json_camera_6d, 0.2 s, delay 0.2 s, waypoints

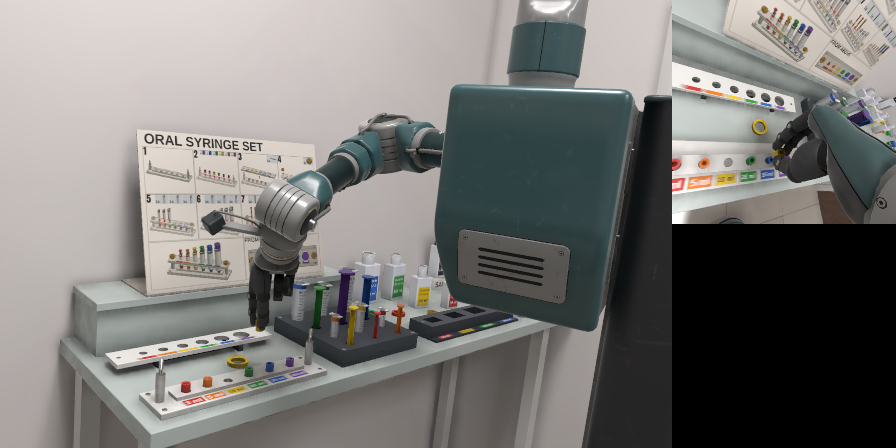R -124 155 919, -9 99 14, -23 -16 96, 4, tips 14 35 124, 24 54 125, 6 55 125, -10 43 56, -22 42 51. Base. Camera 411, 10 -98 -15
{"arm": {"position": [-0.124, 0.155, 0.919], "rotation": [-0.970, -0.052, -0.237, -0.226, -0.158, 0.961], "gripper": 0.004, "thumb": [0.014, 0.035, 0.124], "index": [0.024, 0.054, 0.125], "middle": [0.006, 0.055, 0.125], "ring": [-0.010, 0.043, 0.056], "little": [-0.022, 0.042, 0.051]}, "base": [0.000, 0.000, 0.000]}

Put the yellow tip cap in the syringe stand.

{"arm": {"position": [-0.166, 0.212, 0.892], "rotation": [-0.951, -0.044, -0.305, -0.295, -0.158, 0.943], "gripper": 0.000, "thumb": [0.016, 0.046, 0.121], "index": [0.022, 0.047, 0.123], "middle": [0.006, 0.052, 0.124], "ring": [-0.010, 0.044, 0.055], "little": [-0.022, 0.042, 0.050]}, "base": [0.000, 0.000, 0.000]}
